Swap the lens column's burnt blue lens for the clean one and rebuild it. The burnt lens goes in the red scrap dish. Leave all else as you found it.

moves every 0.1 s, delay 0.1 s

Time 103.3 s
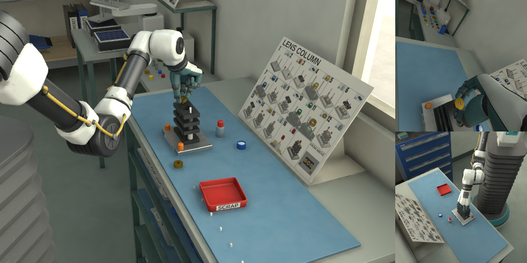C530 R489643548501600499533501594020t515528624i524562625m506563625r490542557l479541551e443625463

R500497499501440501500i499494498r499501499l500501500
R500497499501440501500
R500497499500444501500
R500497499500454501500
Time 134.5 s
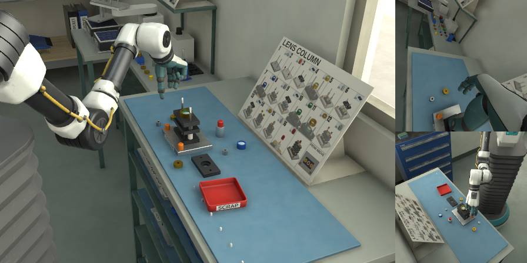C530 R479639554500600501539499592060t515509624i524584625m506584625r490540566l478539559e435623468

R510491489500519500500
R511491488499520500500
R511492488499520500500
R511493489500520499500
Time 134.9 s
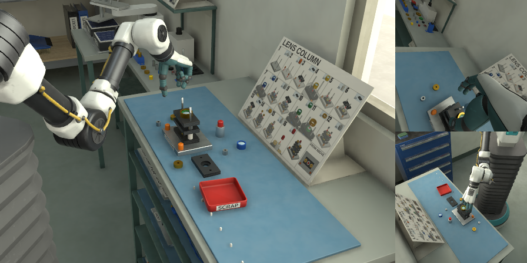C530 R483636550499600500562500578060t515509624i524584625m506584625r490540566l478539559e434624468

R511494488500520499500
R511495487500520500500
R511496487500520500500
R511498488499519500500
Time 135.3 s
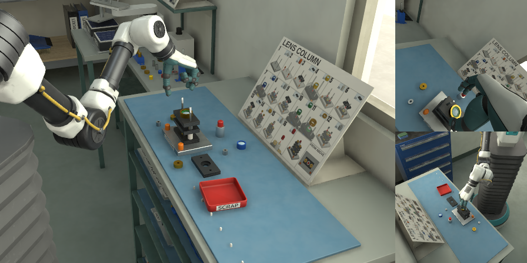C530 R488635545500600501581500558060t515509624i524584625m506584625r490540566l478539559e434623469

R510501490499517499500
R507504492500514499500
R503505495500509500500
hold
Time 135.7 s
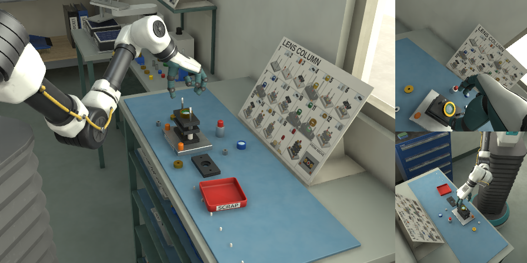C530 R492636542500600500592500539060t515509624i524584625m506584625r490540566l478539559e435623469

R499499499
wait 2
Rt500499500i499501500
Rt500495501i499507501m500504501r500499505l501499501
Rt500487501i498511501m499511501r499502527l502497513
Rt500482499i498517499m499517500r497527550l499509538
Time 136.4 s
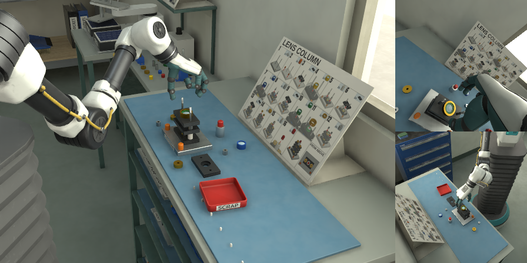C530 R492637541500600500593500537067t515506625i523589626m506587626r491539569l479539560e435623469

Rt500484498i498515498m498517499r496558549l493541547
Rr497558528l491565528
Rr500536507
Rm500502500r501516498l499528493
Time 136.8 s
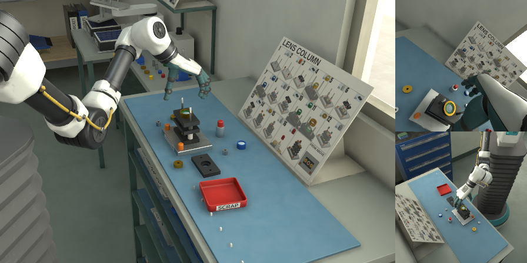C530 R492637542500600500593500537096t515488623i521606624m504605625r486594623l472587609e435623469

Rr501510498l501509496
Rl500504498
R499500499t500513502i500488502m500492500r500492500l500496502
R499504498t500516502i500484502m500488500r500488500l500492504
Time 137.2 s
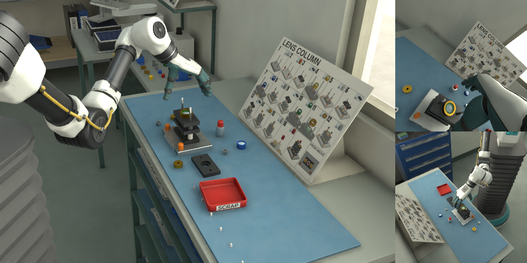C530 R492637542500600500593500537096t515488623i521606624m504606625r488606621l472604603e435623469

R499511498t500515501i500486501m500489500r500488500l500489505
R499520499t500510500i500491500m500488500r500489500l500492503
R499528499t500504500i500498500m500493500r500495500
R498531499t500505500i500497500m500497500r500494500l500498500
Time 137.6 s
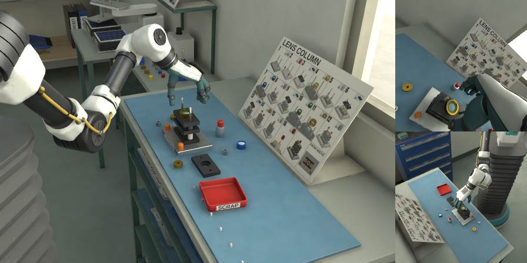C530 R492643541500600500593500537068t515506625i521588626m504591625r488590622l473588609e434624467

R498528499t500502500m500495500r500496500l500500499
R498520499l499501499
R499511499i500498500l499502499
R499504499t500507500i500497500m500499500
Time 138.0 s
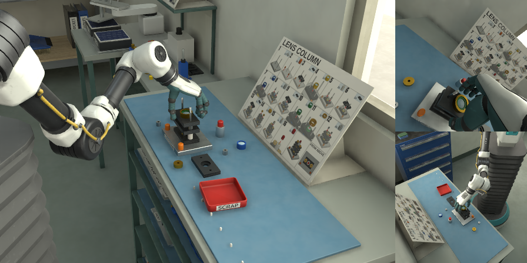C530 R492654541500600500593500537062t515509625i521586626m504585625r488585622l473584611e433627464

Rt500499500i500501500l499505498
Rt500503500i500499500m500498500l499504498
Rt500499500i500501500m500499500r500498500l499499499
Rt500503500i500497500m500495500r500495500l499502499
Rt500503500m500495500r500495500l499503498
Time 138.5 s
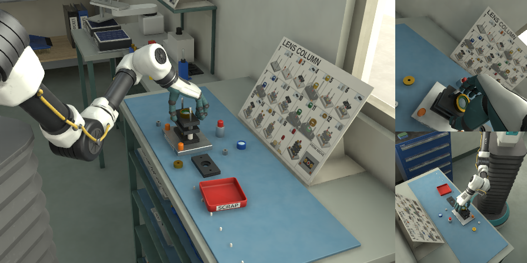C530 R492655541500600500593500537058t515511625i521585626m504584626r488585622l473583611e433627463

Rm500495500r500495500l499505498
Rt500503500i500497500m500495500r500495500l499504498
Rt500504500i500497500m500495500r500495500l499504498
Ri500496500m500499500r500495500l499508498
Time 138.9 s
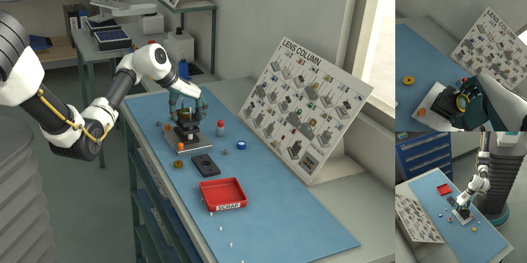C530 R492654541500600500593500537051t515514625i521582626m504578626r488578622l473582611e433627463

Rt500499499i500495499r500500499
Ri500494499
Ri500494500
Rt500506500i500498500m500498499
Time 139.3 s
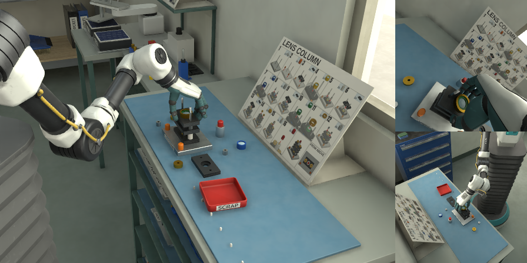C530 R492654541500600500593500537049t515514624i521577625m504578626r488577621l472589609e433627463

Rt501515498i500494499m500495499r500499500
Rt502523496i500489498m500493498r500498500
Rt502523496i500488498l500499500
R499497500t501523495i499486497m500492498r500497500
R499496500
R499492500l500499500
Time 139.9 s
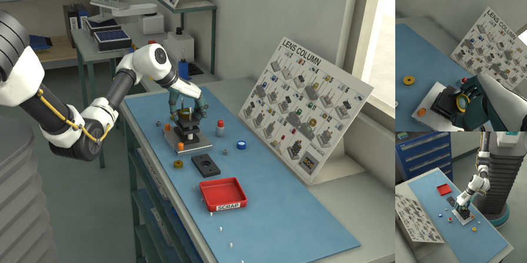C530 R492655541500600500593500537045t515517624i521576625m504577625r488577621l472589609e433627463

R499487499r500497500l500498500
R498481499
R498476499
R498472500r500496499l500498500
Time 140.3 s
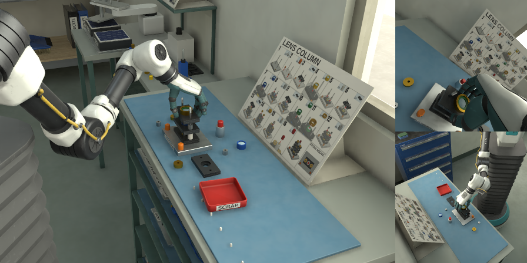C530 R492651541500600500593500537045t515517624i520576625m504577625r487577622l472587609e433627464

R499471500
R499475500
R499481499
R498487499i500487498r501497500l500499500
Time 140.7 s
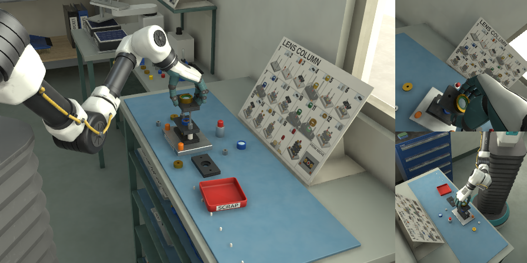C530 R492641541500600500593500537045t515517624i520576625m504576625r487576621l472585609e434625467

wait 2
R499498499l500499500
hold
R499496499
R500492497
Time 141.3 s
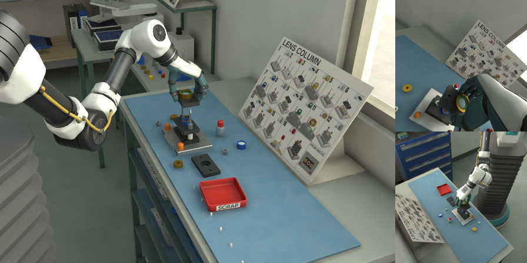C530 R492639541500600500593500537045t515517624i521576625m504576625r488576621l472583609e434624468

R502488492t500523496l500499500
R506485481
R511487470
R516494460
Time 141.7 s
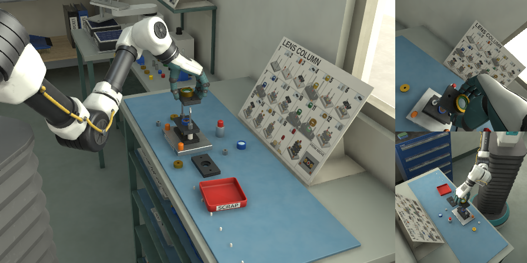C530 R494636538500600500593500537045t515517624i521576625m504576625r488576621l472582609e436624467

R517503456t500523495i500487498l500499500
R517513456
R515520460
R513527465
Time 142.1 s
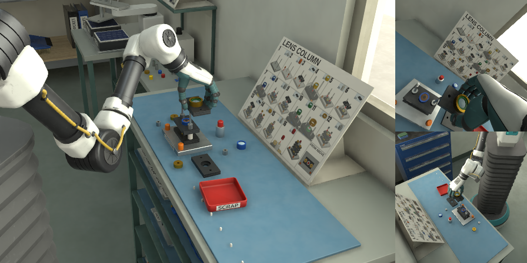C530 R500637522500600500593500537045t515517625i521576625m504576625r488576621l472581609e445630451

R510532471l501499500
R508538477
R506541482
R503540488
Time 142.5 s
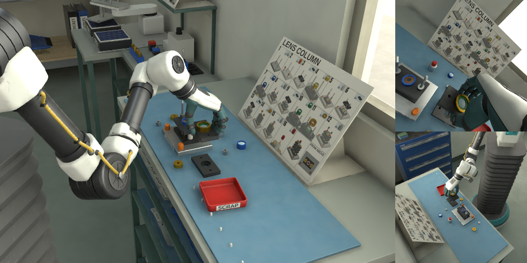C530 R505648511500600500593500537045t515517625i521576625m504576625r488576622l472581609e451633433

R501536494
R500530497
R499523499
R499514500
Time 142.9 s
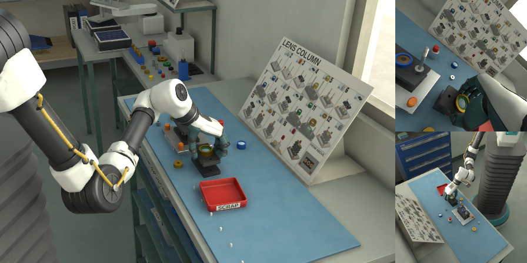C530 R507666506500600500593500537045t515517625i521576625m504576625r488576622l473580609e448635426

R499508500t499515497i500491498m500495499r500498500
R499502500t500504500i500498500m500499500r500499500
Rt500499500i500502500m500502500r500502500l500502500
Rt500497500i500504500m500504500r500504500l500504500
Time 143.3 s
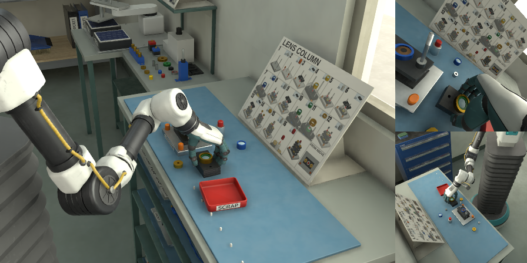C530 R507670506500600500593500537046t515516625i521576625m504577625r488577622l473580609e447635426

Rt500494500i500507500m500507500r500507500l500507500
Rt500491500i500508500m500508500r500508500l501503500
Rt500494500i500505500m500505500l500502500
Rt500498500l500501500
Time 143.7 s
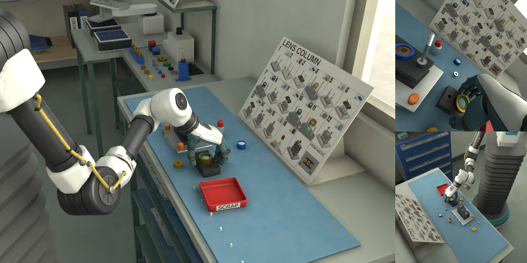C530 R507670506500600500593500537059t515510625i521583626m504584625r488583622l473587609e447635426

Rl499502500
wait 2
R499492500
R499485500t500505500i500494500m500494500r500494500l500494500
R499474500t500511500i500488500m500488500r500488500l500488500
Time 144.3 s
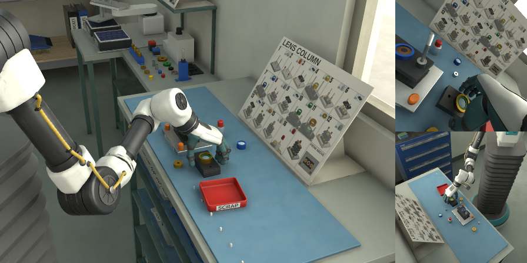C530 R507670506500600500593500537063t515508625i521585625m504586625r488586622l472588609e447635426

R499467501i500488500m500488500r500488500l500489500
R497461505t500510500i500495500m500495500r500495500l500497500
R495459509t500503500i500497500m500497500r500497500l500497500
R492459516t500503500r500498500
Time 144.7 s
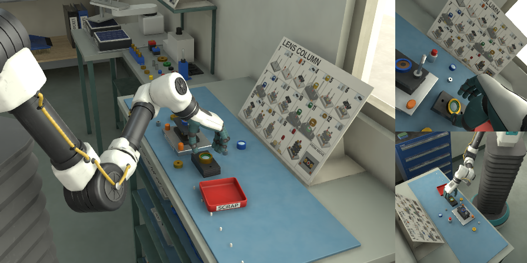C530 R506658507500600500593500537040t515518625i521573626m504574625r488574622l472577609e450634428

R489462523t500504499i500495500m500497500
R486466532t500502500i500499500m500499500
R483471539
R480477545t500499500
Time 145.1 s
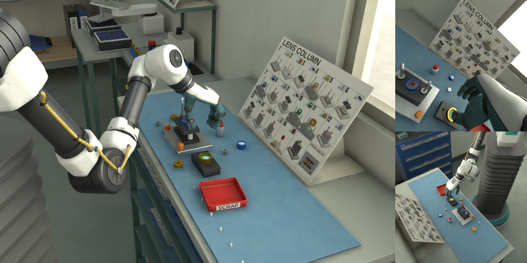C530 R503644515500600500593500537033t515523624i521570626m504572625r488573622l472574609e448632442

R479484547
R479490545
R482496539
R487502526
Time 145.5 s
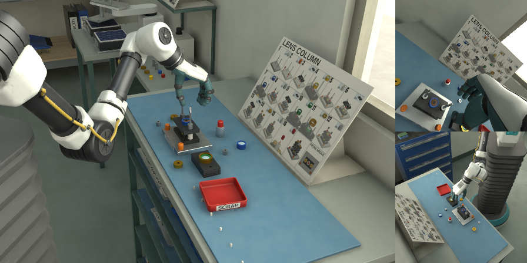C530 R496637534500600500593500537035t515522624i521572626m504572625r488573622l472574609e438626463

R493505514
R497504504
R498501501
R498499499
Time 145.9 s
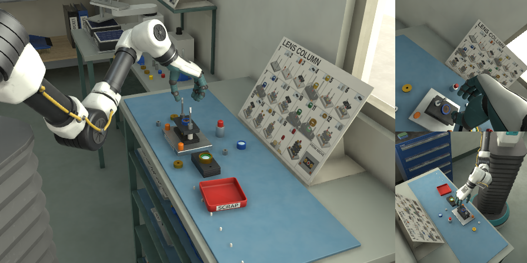C530 R492639541500600500593500537035t515522624i521572626m504572625r488573622l472574609e435624468

hold
hold
R498503499
R498509499
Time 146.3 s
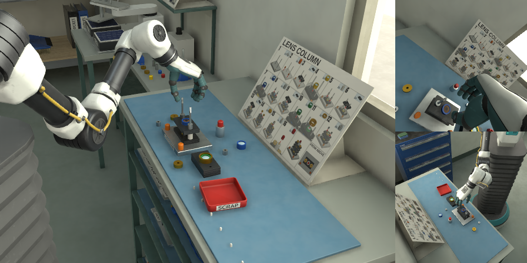C530 R492639541500600500593500537035t515522624i521572626m504572625r488573622l472574609e434624468

R499520499
R499528499
R499532499
R499531499t500505500i500494500m500495500r500495500l500495500
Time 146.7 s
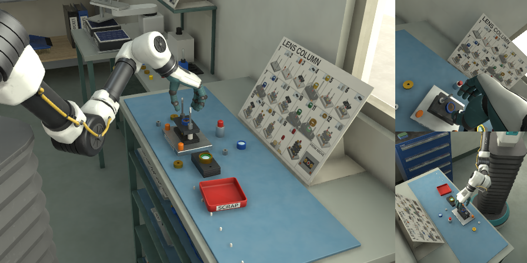C530 R492648541500600500593500537035t515522624i521572626m504572625r488573622l472574609e434626466

R499523499
R498515499t500505500i500494500m500495500r500495500l500495500
Rt500504500i500494500m500494500r500495500l500495500
R499500500t500504500i500494500m500495500r500495500l500495500
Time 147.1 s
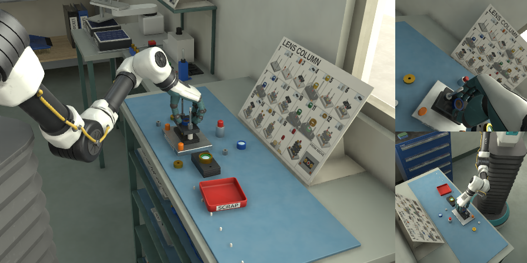C530 R492657541500600500593500537025t515526624i521566626m504567625r488567622l472569609e433628463

R499499500t500499500i500499500m500494500r500495500l501494500
Rt500504499i500497499m500499499r500494500l501494500
Rt501510497i500496498
R498499499t501514496i500494498m500499498
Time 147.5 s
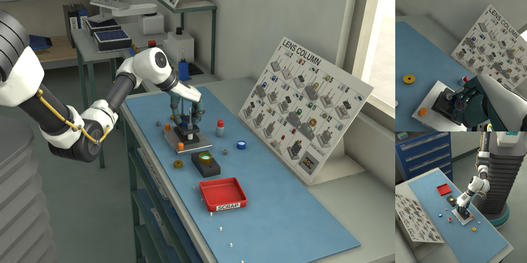C530 R492657541500600500593500537023t515526625i521563626m504564626r488560622l473562609e433628463

Rt501511498i500495499
R499498499i499493498m501496499r500499500
R499496499
R499493499
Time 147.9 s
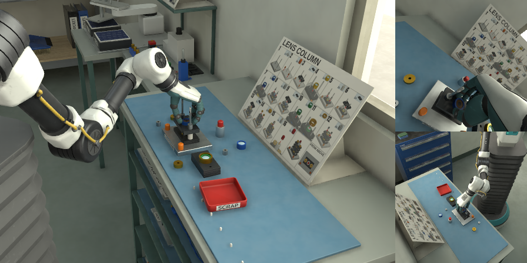C530 R492657541500600500593500537021t515528624i521564626m504565625r488558622l473560609e432628463

R499489500t501510497
R499480500t501511497
R499470500
R499463499
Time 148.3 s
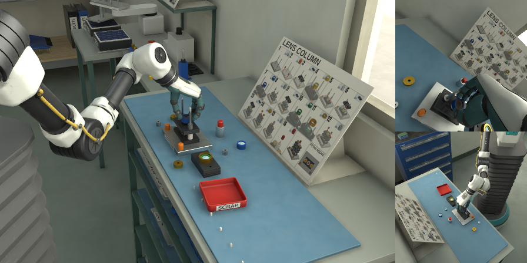C530 R492652541500600500593500537021t515528624i521564625m504565626r488558622l473560609e433627463

R499460499
R499465499
R498475499
R498485499
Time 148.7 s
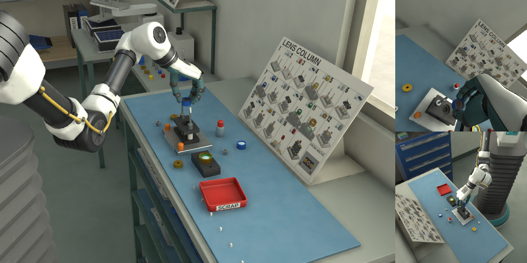C530 R492639541500600500593500537021t515528624i521564625m504565626r488558622l473560609e434624467

hold
hold
hold
R500494497
R501490493500501499500
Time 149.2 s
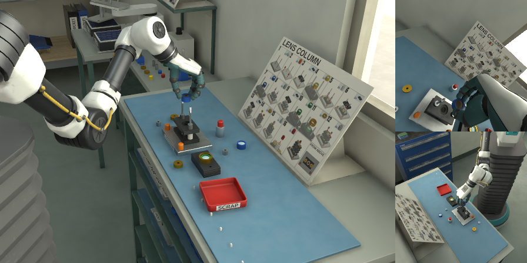C530 R492637541500600500593500537021t515528624i521564625m504565626r488558622l473560609e435623469

R505490483500502499500
R509495471500503500500
R514502459500504500500
R517507451500505500500
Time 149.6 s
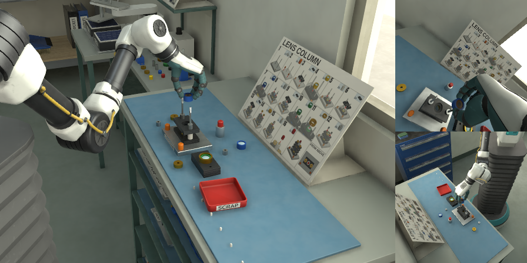C530 R494634535501600500594499535021t515528624i521564625m504565626r488558622l473560609e437625465

R518512448500505500500
R519514447500505500500
R518517447499506500500
R517518449499506500500
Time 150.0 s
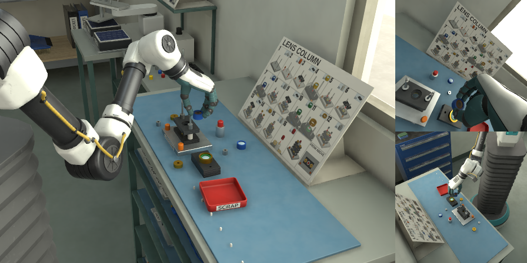C530 R502639515501600501596499529021t515528624i521564625m504565626r488558622l473560609e446631446

R517520449500506500500
R517521450500505500500
R517523450500505500500
R517524453500505500500
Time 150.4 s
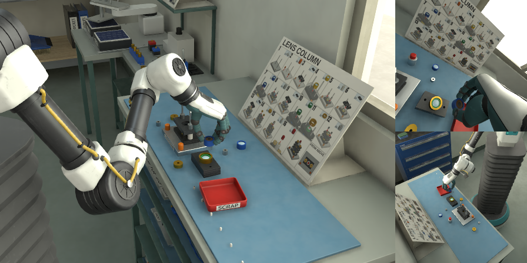C530 R509648495501600500598499521021t515528624i521564625m504565626r488558622l473560609e459630419

R515524458500505500500
R512523465500505500500
R508523474500504500500
R505523483499503500500
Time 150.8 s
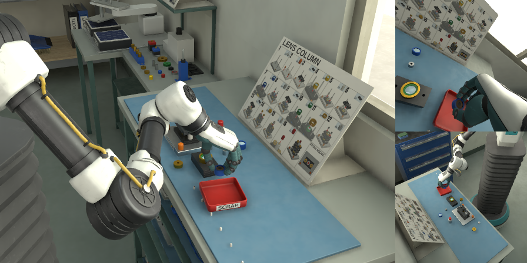C530 R515658477501600501599499514021t515528624i521564625m504565626r488558622l473560609e470617395

R502522493
R500522498
R499516501
R499510501t501508498i500495499m500497499
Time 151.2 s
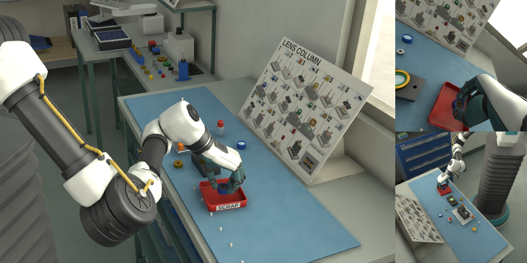C530 R517667473500600500599500512021t515528624i521564625m504565626r488558622l473560609e467618392

R500504501t500503500i500498500m500499500
Rt500499500i500501500m500501500r500501500l500501500
Rt500497500i500503500m500503500r500504500l500504500
Rt500496500i500504500m500504500r500505500l500505500
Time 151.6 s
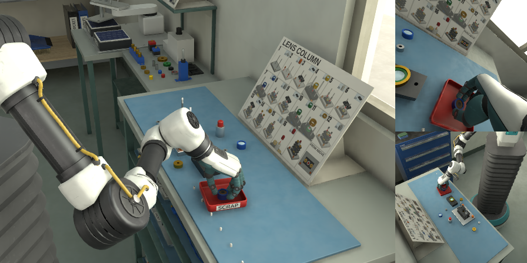C530 R517670473500600500599500512023t515527625i521564626m504565626r488558622l473561609e465621393

hold
Rt500499500i500502500r500508500l500508500
Rr500507500
Rt500501500
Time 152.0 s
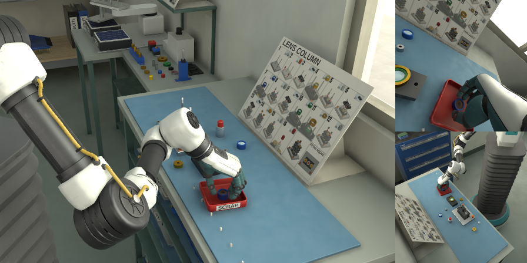C530 R517670473500600500599500512030t515524625i521568626m504569626r488564622l473567610e465621393

hold
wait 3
R500499502
hold
hold
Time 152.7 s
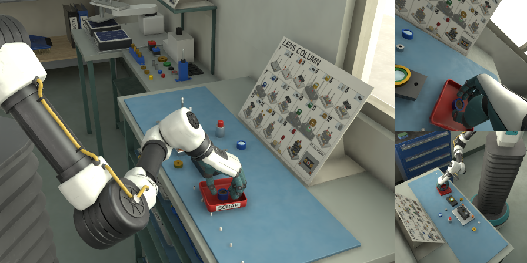C530 R517670473500600500599500512029t515524625i521568626m504569626r488569622l473572609e464621393

hold
R499492501t500497500i500503500m500503500r500503500l500503500
R499486503
R502483511500498500500
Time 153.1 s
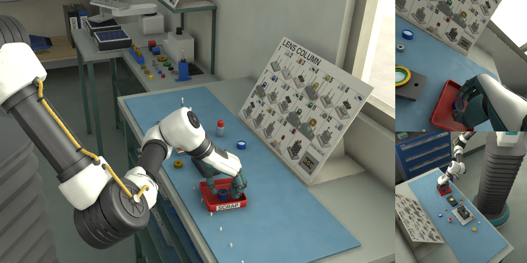C530 R517670473500600500599500512030t515524625i521569626m504570626r488570622l473572609e465620393

R505484523500497500500
R509486538500495500500
R511490549500494500500
R513493554500493500500
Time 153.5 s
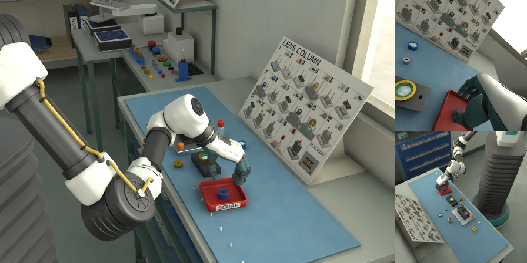C530 R520664481500600500599500516035t515522625i521571626m504572626r488572622l473574609e465623402

R514494556500493500500
R514495555500493499500
R514497555500493499500
R514498555501493499500
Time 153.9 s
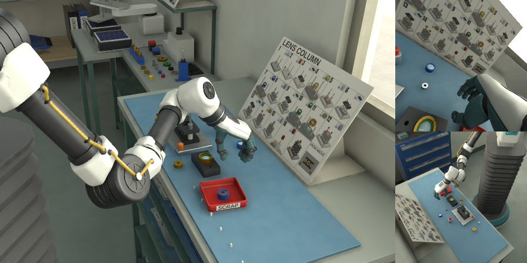C530 R525662503500600500597500525035t515522625i521571626m504572626r488572622l473574609e461628428

R513499554501493499500
R513501550500494499500
R511502544500494499500
R507504530
